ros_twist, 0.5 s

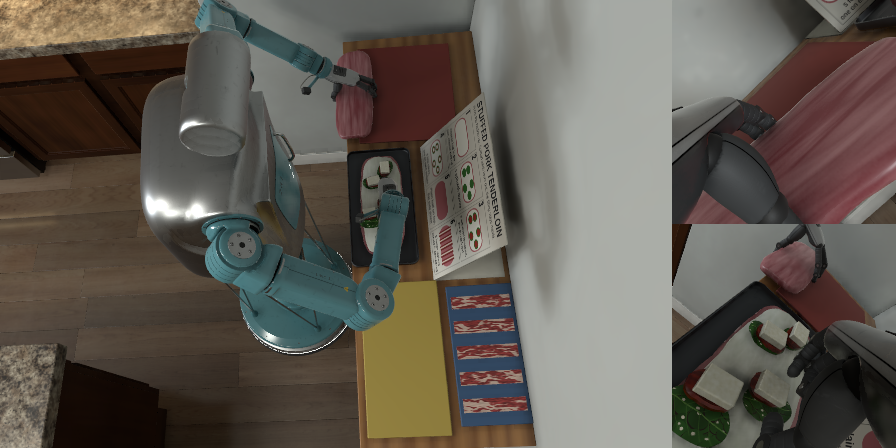R 368 18 918, 0 -1 -100, 11 99 -1, 27, tips 17 18 106, 16 76 108, 6 43 74. L 328 430 865, 23 -8 -97, -95 17 -24, 96, tips 17 21 118, 22 -111 121, 2 -106 122. Base. Camera 288 -636 2367, -4 39 -92, 99 -11 -9

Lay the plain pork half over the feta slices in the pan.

right_twist: {linear: {x: 0.004, y: 0.026, z: 0.001}, angular: {x: 0.01, y: 0.00, z: 0.06}}
right_gripper: {position: 0.028}
right_thumb: {thumb_x: 0.000, thumb_y: 0.000, thumb_z: 0.000}
right_index: {index_x: 0.000, index_y: 0.000, index_z: 0.000}
right_middle: {middle_x: 0.000, middle_y: 0.000, middle_z: 0.000}
left_twist: {linear: {x: 0.000, y: 0.000, z: 0.000}, angular: {x: 0.00, y: 0.00, z: 0.00}}
left_gripper: {position: 0.096}
left_thumb: {thumb_x: 0.000, thumb_y: 0.000, thumb_z: 0.000}
left_index: {index_x: 0.000, index_y: 0.000, index_z: 0.000}
left_middle: {middle_x: 0.000, middle_y: 0.000, middle_z: 0.000}
cmd_vel: {linear: {x: 0.000, y: 0.000}, angular: {z: 0.000}}
